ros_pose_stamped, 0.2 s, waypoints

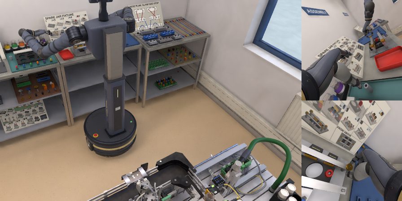R 524 -82 87, 0 -1 -100, 99 -14 0, 14, tips 15 27 125, 16 67 126, 6 45 69, -10 42 62, -22 41 56. L 581 328 143, 15 -48 -86, -25 83 -50, 96, tips 15 12 123, 21 -106 124, 4 -106 125, -13 -107 122, -28 -104 102. Base. Camera -1597 701 1247, 61 -45 -65, -53 -84 8
right_pose: {position: {x: 0.5240, y: -0.0823, z: 0.0874}, orientation: {x: 0.756, y: 0.654, z: -0.001, w: 0.002}}
right_gripper: {position: 0.0142}
right_thumb: {thumb_x: 0.0150, thumb_y: 0.0267, thumb_z: 0.1248}
right_index: {index_x: 0.0155, index_y: 0.0668, index_z: 0.1259}
right_middle: {middle_x: 0.0061, middle_y: 0.0449, middle_z: 0.0689}
right_ring: {ring_x: -0.0099, ring_y: 0.0420, ring_z: 0.0623}
right_little: {little_x: -0.0216, little_y: 0.0411, little_z: 0.0561}
left_pose: {position: {x: 0.5815, y: 0.3285, z: 0.1431}, orientation: {x: -0.143, y: 0.955, z: -0.258, w: 0.039}}
left_gripper: {position: 0.0960}
left_thumb: {thumb_x: 0.0150, thumb_y: 0.0120, thumb_z: 0.1231}
left_index: {index_x: 0.0211, index_y: -0.1057, index_z: 0.1242}
left_middle: {middle_x: 0.0040, middle_y: -0.1062, middle_z: 0.1253}
left_ring: {ring_x: -0.0125, ring_y: -0.1069, ring_z: 0.1215}
left_little: {little_x: -0.0281, little_y: -0.1044, little_z: 0.1022}
base: {forward: 0.0000, left: 0.0000, turn_left: 0.000}

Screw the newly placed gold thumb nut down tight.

right_pose: {position: {x: 0.5242, y: -0.0821, z: 0.0875}, orientation: {x: 0.757, y: 0.654, z: -0.001, w: 0.002}}
right_gripper: {position: 0.0163}
right_thumb: {thumb_x: 0.0070, thumb_y: 0.0257, thumb_z: 0.1248}
right_index: {index_x: 0.0225, index_y: 0.0679, index_z: 0.1259}
right_middle: {middle_x: 0.0061, middle_y: 0.0449, middle_z: 0.0671}
right_ring: {ring_x: -0.0099, ring_y: 0.0420, ring_z: 0.0624}
right_little: {little_x: -0.0211, little_y: 0.0411, little_z: 0.0553}
left_pose: {position: {x: 0.5814, y: 0.3282, z: 0.1431}, orientation: {x: -0.144, y: 0.954, z: -0.260, w: 0.038}}
base: {forward: -0.0002, left: 0.0000, turn_left: 0.001}
